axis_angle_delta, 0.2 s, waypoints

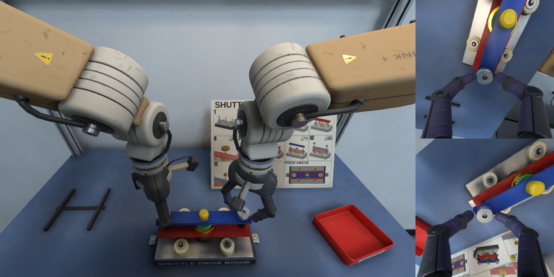R 346 -85 135, 1 0 -100, 52 85 1, 35, tips 0 -27 146, 0 25 146. L 344 99 135, 0 0 -100, -92 -39 0, 35, tips 0 26 145, 0 -26 147. Base. Camera 111 0 507, 81 -1 -59, -1 -100 0

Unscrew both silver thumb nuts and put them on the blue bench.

right position: 0.0 0.0 -0.2; rotation: 0.00 0.01 -1.00 17.4; gripper: 2.6; thumb: 0.0 0.5 0.0; index: 0.0 -0.4 0.1
left position: 0.0 0.0 -0.2; rotation: 0.00 0.00 -1.00 17.4; gripper: 2.6; thumb: 0.0 -0.4 0.1; index: 0.0 0.5 0.0
base: 0.0 0.0 0.0
